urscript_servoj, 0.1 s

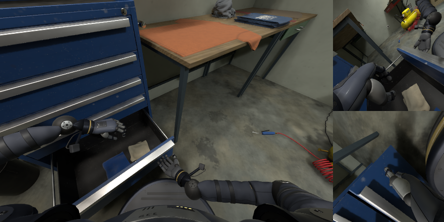R joints 19 37 -90 113 -48 -44 -99, 360 16 385, 73 65 20, 17 11 -98, 0, tips 64 96 80, 24 80 104, 4 85 111, -13 77 104, -32 99 105. L joints 33 80 -56 118 -71 35 129, 412 248 487, 9 -18 -98, -41 89 -20, 29, tips 15 -25 124, 21 -69 125, 4 -69 125, -12 -69 122, -27 -72 109. Torso joints 299. Base. Head 0 49. Camera 128 0 1008, 66 0 -75, 0 -100 0
servoj([0.3299, 0.6438, -1.5714, 1.9688, -0.8343, -0.7654, -1.7250]) # right
rq_move(255) # right
set_thumb([0.064, 0.096, 0.080]) # right
set_index([0.024, 0.080, 0.104]) # right
set_middle([0.004, 0.085, 0.111]) # right
set_ring([-0.013, 0.077, 0.104]) # right
set_little([-0.032, 0.099, 0.105]) # right
servoj([0.5751, 1.4036, -0.9720, 2.0619, -1.2449, 0.6130, 2.2579]) # left
rq_move(179) # left
set_thumb([0.015, -0.025, 0.124]) # left
set_index([0.021, -0.069, 0.125]) # left
set_middle([0.004, -0.069, 0.125]) # left
set_ring([-0.012, -0.069, 0.122]) # left
set_little([-0.027, -0.072, 0.109]) # left
set_torso([0.299])
set_base([0.000, 0.000, 0.0000])
set_head([0.0010, 0.8488])

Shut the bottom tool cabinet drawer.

servoj([0.3766, 0.6345, -1.5635, 1.9425, -0.7820, -0.7249, -1.7370]) # right
set_thumb([0.065, 0.096, 0.080]) # right
set_index([0.024, 0.081, 0.103]) # right
rq_move(178) # left
set_base([0.000, 0.000, 0.0001])
set_head([0.0010, 0.8477])
